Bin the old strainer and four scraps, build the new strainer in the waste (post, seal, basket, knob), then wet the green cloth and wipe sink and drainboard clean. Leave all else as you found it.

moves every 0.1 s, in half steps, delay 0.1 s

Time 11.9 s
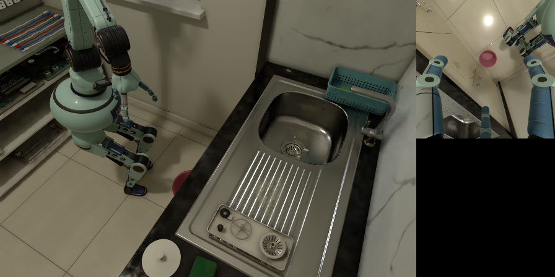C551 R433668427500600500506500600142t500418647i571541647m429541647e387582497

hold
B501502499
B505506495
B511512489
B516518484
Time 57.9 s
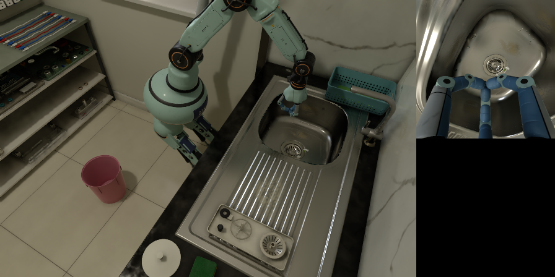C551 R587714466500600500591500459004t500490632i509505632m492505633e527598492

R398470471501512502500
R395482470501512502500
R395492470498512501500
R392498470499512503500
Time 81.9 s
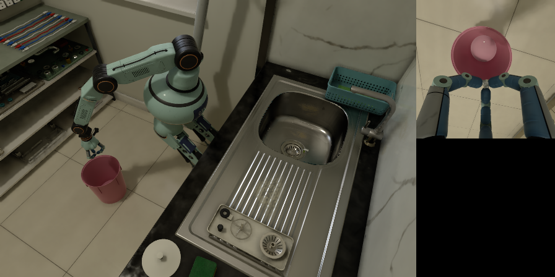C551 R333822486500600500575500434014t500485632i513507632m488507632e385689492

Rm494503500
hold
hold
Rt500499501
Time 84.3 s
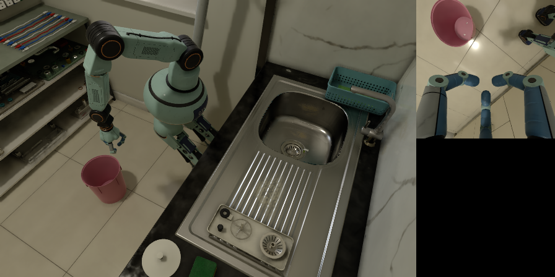C551 R384769458499600500594501466026t500479632i518511633m482511633e414624461

R584434472501482497500
R588434474501482497500
R590436475501480497500
R591440472499480498500
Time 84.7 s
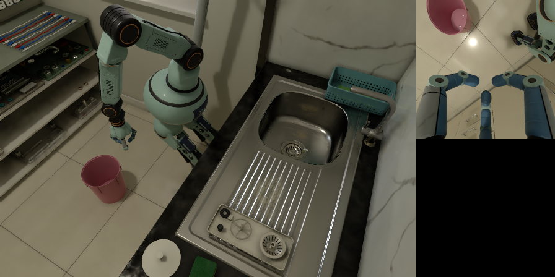C551 R403754452499600500598501479026t500479632i518511633m482511633e432609459

R591440472499482498500
R589440473501482497500
R591440472501482497500
R591440472501480497500
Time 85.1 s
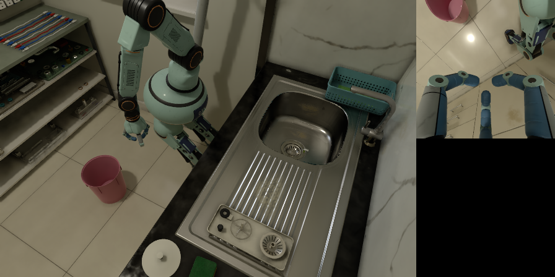C551 R423740446499600500600501494026t500479633i518511633m482511633e453597462

R591438472501480497500
R591438472500482500500
R592440474500482500500
R594444477501482497500
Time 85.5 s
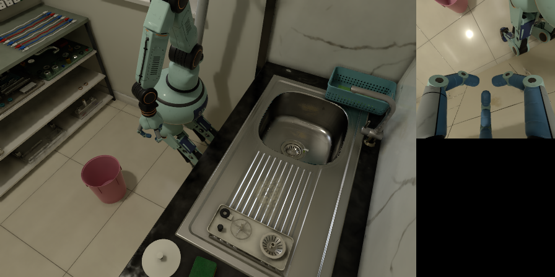C551 R443727440499600500600501508026t500479633i518511633m482511633e473588472

R596450481501480497500
R601452485501480497500
R606458489501482497500
R606464493501482497500
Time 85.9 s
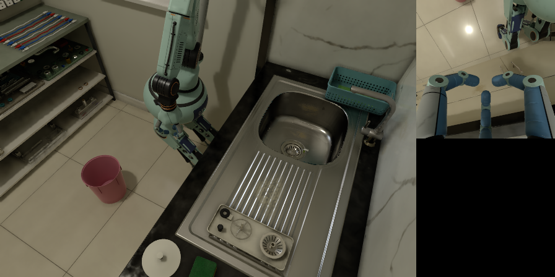C551 R465715437499600500597501523026t500479633i518511633m482511633e486583486

R608470500501482497500
R610476503501482497500
R612484506501482497500
R614492510501484497500
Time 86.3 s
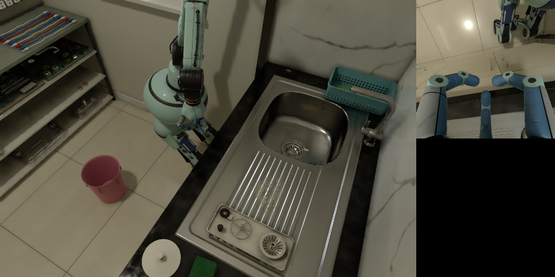C551 R488709437499600500593501536026t500479633i518511633m482511633e491582495

R612498514501484497500
R614500517501484497500
R613502520501484497500
R611504521501484497500
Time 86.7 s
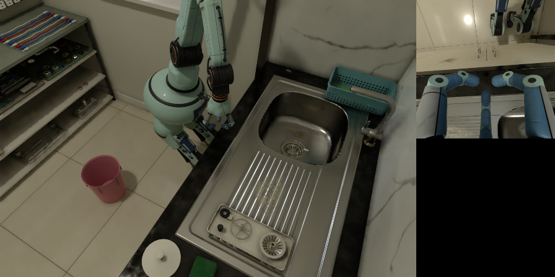C551 R513708440499600500588501547026t500479633i518511633m482511633e494582497

R611504516501484497500
R616502513501484497500
R616500513501484497500
R617500515501484497500
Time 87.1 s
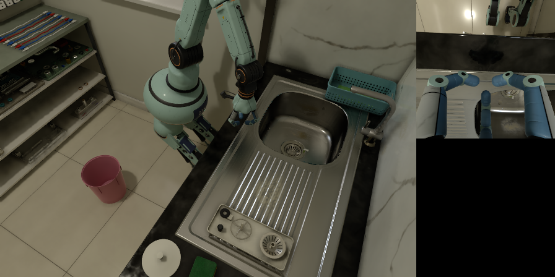C551 R538708445499600499582501558026t500479633i518511633m482511633e501584494

R617500515501482497500
R614498514501484497500
R613502515501484497500
R611508516502484499500
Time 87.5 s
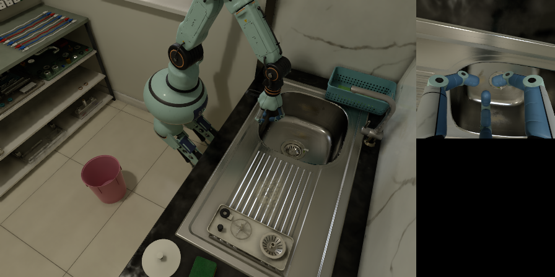C551 R563708449499600499573501568026t500479633i518511633m482511633e511589490

R608520516502482499500
R604536513499482498500
R600552509499484498500
R595566505501486497500
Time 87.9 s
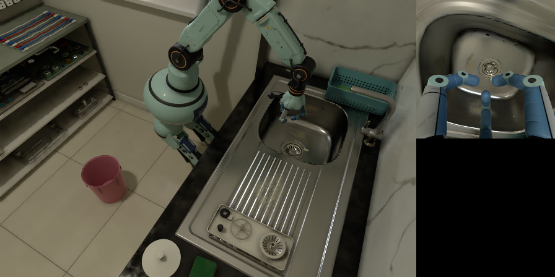C551 R586712452499600500564501577026t500479633i518511633m482511633e525598487

R584578503501486497500
R570584499499488498500
R562592497499490498500
R556598496501490497500
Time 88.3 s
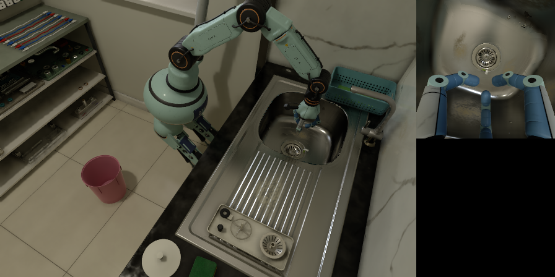C551 R604728454499600500555501583026t500479633i518511633m482511633e541614483

R553600498501490497500
R550594497498490497500
R541578498498492497500
R527554498499494498500
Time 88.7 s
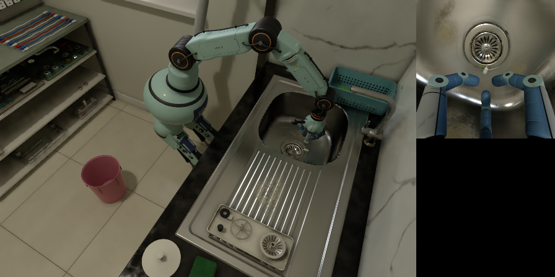C551 R616749454499600500549500587026t500479633i518511633m482511633e553634480

R512530497
hold
hold
hold
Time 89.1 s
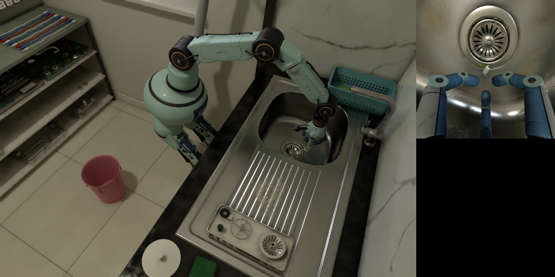C551 R620756453500600500546500589026t500479633i518511633m482511633e556641480

R502512499
R503526501
R502540499
R502546499
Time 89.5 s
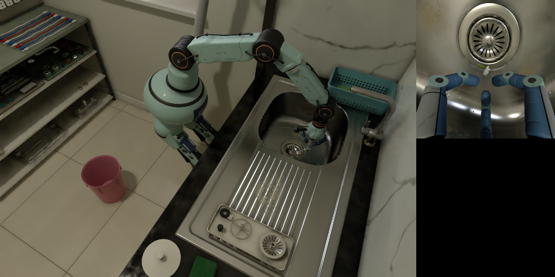C551 R620759453500600500546500589026t500479633i518511633m482511633e556643480

R502538499
R502522499
R499516498
R499512498
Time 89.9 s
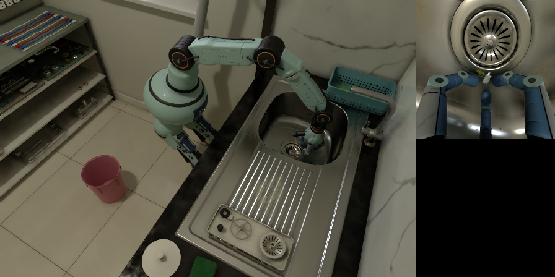C551 R620767453500600500546500589026t500479633i518511633m482511633e558649479

hold
R497508499m499499501
R497508499m498499502
hold
R498508501
Rm497499503
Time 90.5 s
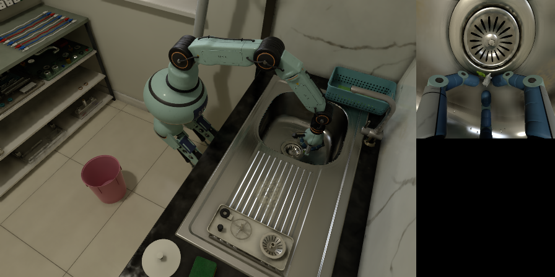C551 R621768453501600500546500589025t500479632i518511633m483510631e558650479

R497508499t500505500i496497500m501498502
Rm502498502
Ri496497500
Rt500504501i496498500m502498502
Ri496498500m502498502
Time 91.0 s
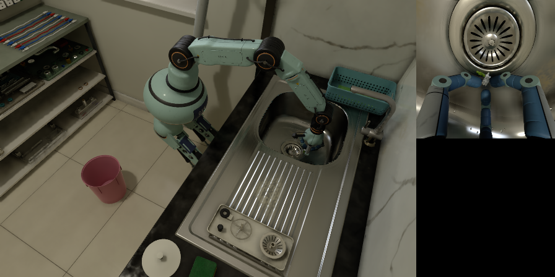C551 R621768453501600500546500589017t500484632i514508632m486509631e558650479

Rt500503501i496498500m502498502
Rt500499501i500499500m503498502
Rt500498500m503498501
R498502501i501500499m503498501
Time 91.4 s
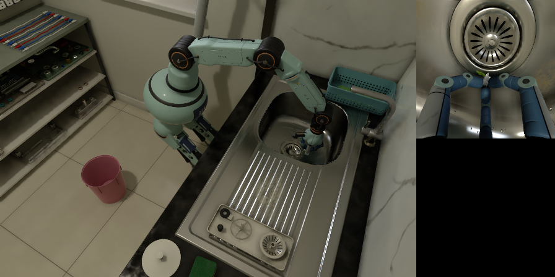C551 R621767453501600500546500589011t500487633i511507633m489506632e558650479

R498492501m503498501
R498486501m503498501
R499482503m504498500
R500480500t500502499i498499499m501499498
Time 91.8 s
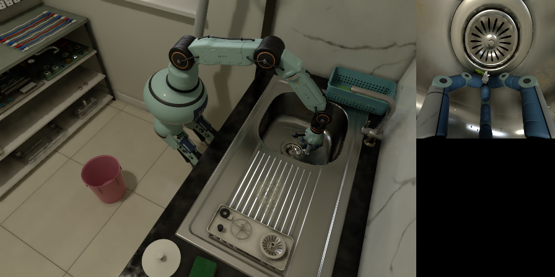C551 R620766453500600500546500589009t500485632i512507632m493504633e558649479

R500482500t500504498i495497497m503498496
R500482500t500505500i496498500m502499500
R500482500t500504501i497498501
R500482500t500504501i498498502m501500502
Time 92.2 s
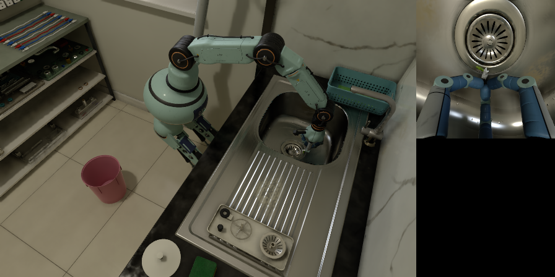C551 R620762453500600500546500589003t500488631i509506631m496502630e557646479

R500484500t500505500i496498500
R500490500t500505500i495497500
Rt500502499i498499499
Rt500503497i495497496m505497496
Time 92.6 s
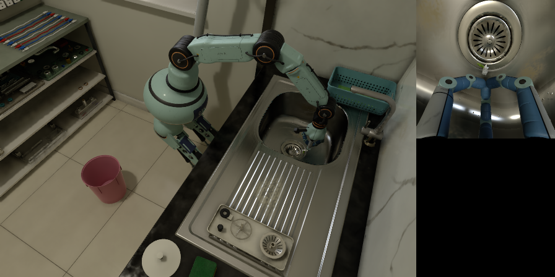C551 R620759453500600500546500589000t500491634i508505634m495503633e556643480

Rt500505496i493496495m506496495
Rt500505497
R500502500500496500500t500500498i498499497m501499497
R500506500499494498500t500492499i506504498m493504499
R500510500499490498500t500487501i511507499m487507500
R498510501501488497500t500489501m487507501
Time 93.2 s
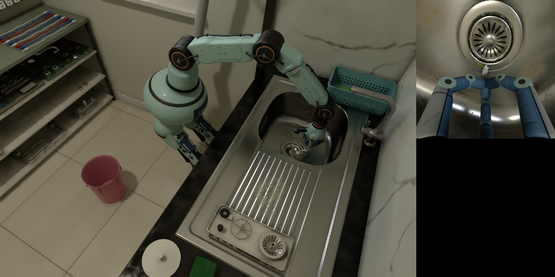C551 R620759453500600499544500590002t500490632i508504632m494504632e556643480

R498512501501488497500
R497512499499488498500i503502501
R497512499499486498500t500499499
R497512499501486497500
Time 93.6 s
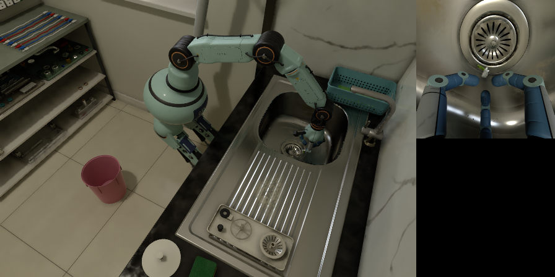C551 R620762453502600499536500593026t500479633i518510632m482510633e557644479

R497512499501488497500
R497512499499488498500
R498512501499490498500
R498512501
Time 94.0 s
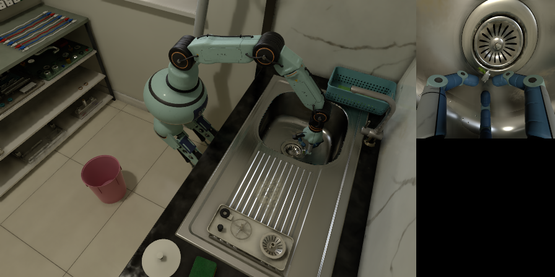C551 R619764453504600500526499597027t500478632i518510633m481511633e557645479

R500510500
R499510498
R500510500
R500508500
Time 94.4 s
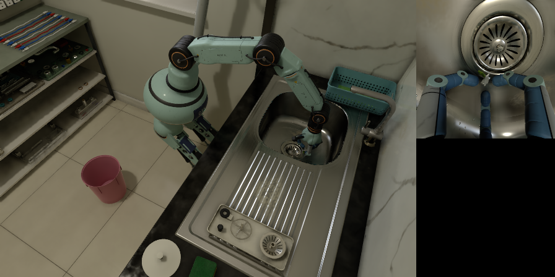C551 R619767453504600500524499597027t500478632i518511633m481511633e557646479

R500508500
R500508500500498500500
Rt500500501
hold
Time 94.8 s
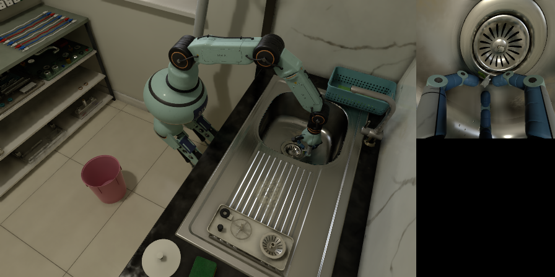C551 R619768453505600499523499597026t500479632i518510632m482510631e557647479

Rm499501502
hold
Rt500504501i496498500m503499502
Rm503498501
Rt500504500i496498500m503498501
Rt500503500i496497500m503498501
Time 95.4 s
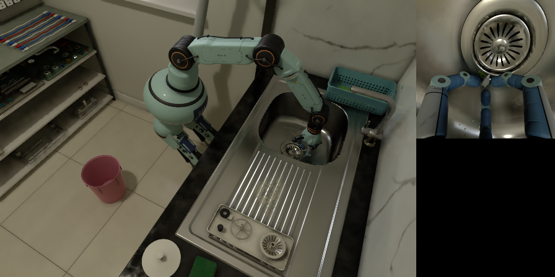C551 R620768453505600499523499597019t500483632i515509632m485509632e557647479

Rt500503501i496497500m503498501
Rt500503501i496498500m503498501
Rt500503501i496498500m503498501
Rt500503501i496498500m503498501
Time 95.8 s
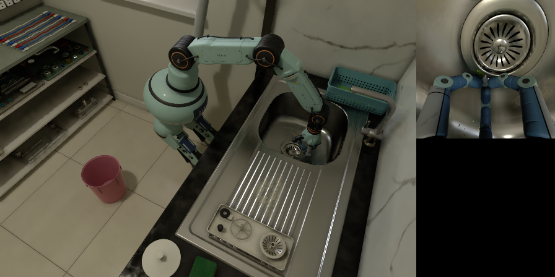C551 R620768453505600499523499597010t500487632i511506632m488507632e557647479

Rt500498501i501500500m503498501
Rt500499500i499499499m500500501
Rt500502498i496498497m502499498
Rt500503498i495497497m503499498
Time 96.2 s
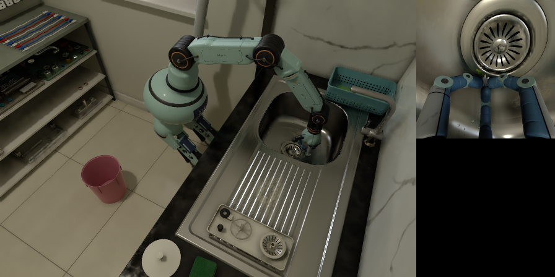C551 R620768453505600499523499597008t500487632i511506632m490505632e557647479

Rt500503499
Rm502499499
hold
hold
hold
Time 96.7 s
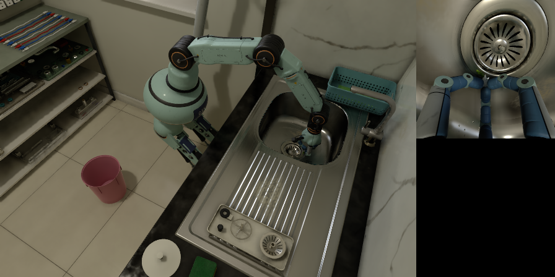C551 R620768453505600499523499597007t500487631i509506632m491505631e557647478

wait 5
R498498501i497496497
R498490501
R500484500
R500482500
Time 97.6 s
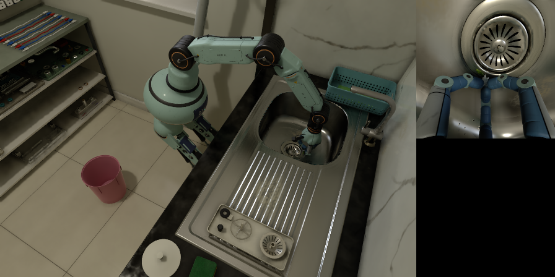C551 R619766453505600500523499597007t500487632i510506632m491505631e557646479

R500482500
R500482500
R500482500i497495497
R502482499
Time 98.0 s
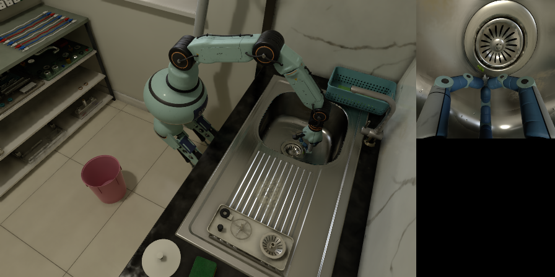C551 R619762453504600500523499597007t500487632i510506632m491505631e556643479

R502482499
R500484500
R500490500
hold
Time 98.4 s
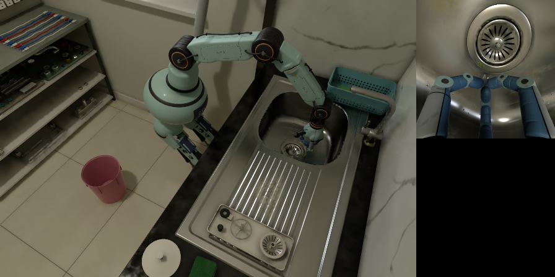C551 R619759453505600500523499597007t500487632i510506632m491505631e555641479

hold
R500500500
R498496501
R492474498500502500500
R484448493
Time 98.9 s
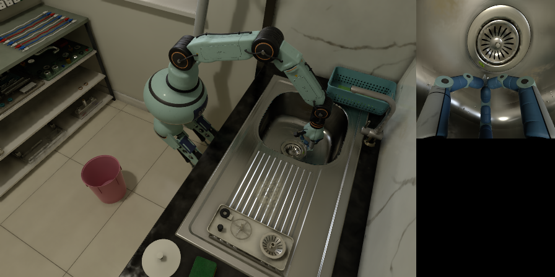C551 R619758453504600500523499597007t500487632i510506632m491505631e555640479

R475422490501504502500
R468402489500504504500t500503498m500499500
R466394490500504504500
R466396490500504504500
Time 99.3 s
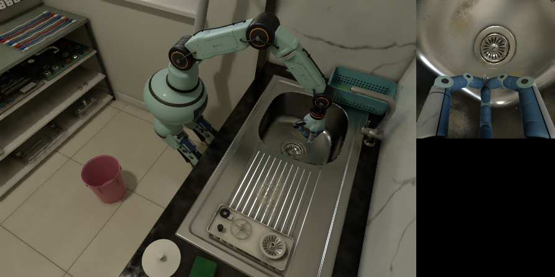C551 R613739451503600499526500597007t500487632i510506632m491505631e549627480

R458400488500506504500
R448404487500506504500
R432418488502508503500
R417432487502510503500
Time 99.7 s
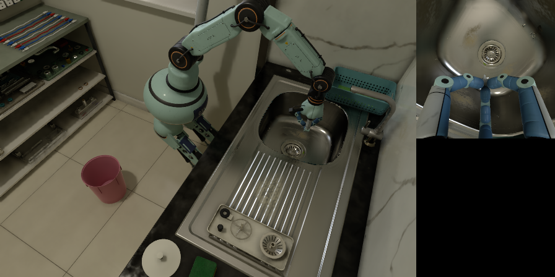C551 R603718448502600499530500595007t500487632i510506632m491505631e538611483

R406450488500512504500
R397466486499514503500
R392484484501514502500
R388496486501514502500
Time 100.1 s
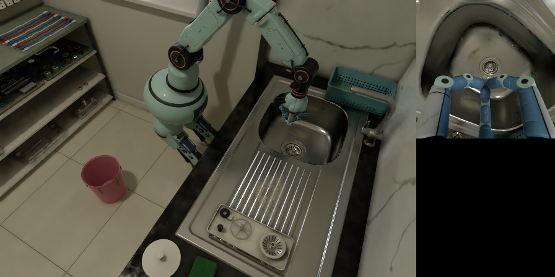C551 R582708445501600499539500592007t500488632i510506632m491505631e523597485

R391500487501516502500
R391500487499514503500
R392502484499514503500
R392502484501514502500
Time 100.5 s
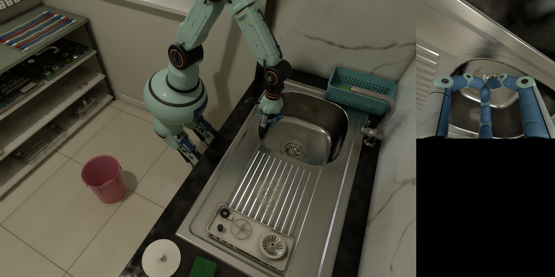C551 R557708442501600500549500587007t500488632i510506632m491505631e510589488

R392502489501514502500
R395500494499514503500
R393498493499514503500
R392498489499514503500
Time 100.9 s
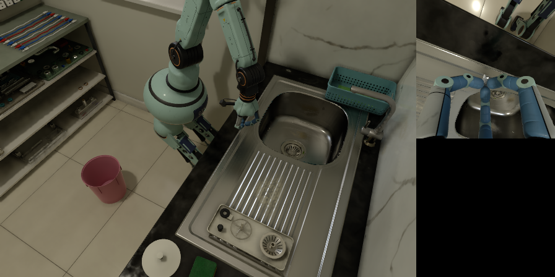C551 R533708440501600500559500581007t500488632i510506632m491505631e501585492

R391502487499514503500
R390504485499514503500
R391504487501514502500
R390504490501514502500
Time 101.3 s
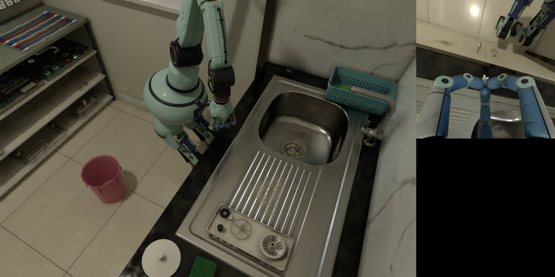C551 R509708437501600500567499574007t500488632i510506632m491505631e495582495

R392504491499514503500
R390506493499514503500m501501499
R389514495499514503500
R389522498499514503500
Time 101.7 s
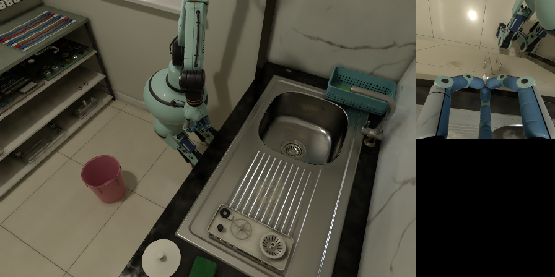C551 R485709435501600500575499566007t500488632i510506632m491505631e491582494

R389528507499514503500
R400530512499514503500
R437520508
R478508502
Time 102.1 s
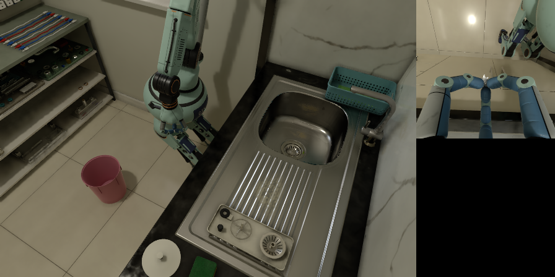C551 R463715437501600500581499558007t500488632i510506632m491506631e485583486

hold
hold
R459522506501508502500
R417546514501514502500
